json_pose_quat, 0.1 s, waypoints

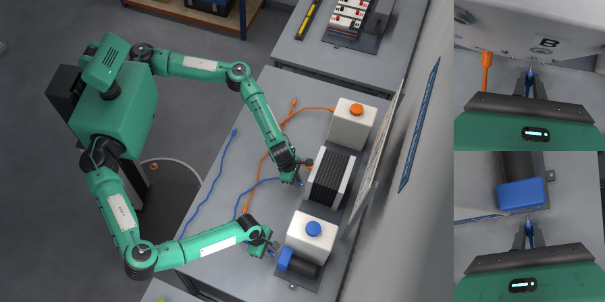R 710 -361 56, 38 -8 -92, -20 -98 0, 17. L 775 -52 56, 38 -8 -92, -20 -98 0, 17. Base. Camera 748 -791 1564, -17 48 -86, 97 22 -7
{"right": {"position": [0.710, -0.361, 0.056], "rotation": [0.022, 0.975, -0.099, 0.199], "gripper": 0.017}, "left": {"position": [0.775, -0.052, 0.056], "rotation": [0.019, 0.975, -0.100, 0.196], "gripper": 0.017}, "base": [0.000, 0.000, 0.000]}

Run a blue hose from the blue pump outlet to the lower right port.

{"right": {"position": [0.718, -0.362, 0.055], "rotation": [0.020, 0.975, -0.102, 0.196], "gripper": 0.000}, "left": {"position": [0.781, -0.055, 0.056], "rotation": [0.020, 0.975, -0.099, 0.199], "gripper": 0.000}, "base": [0.000, 0.000, 0.001]}
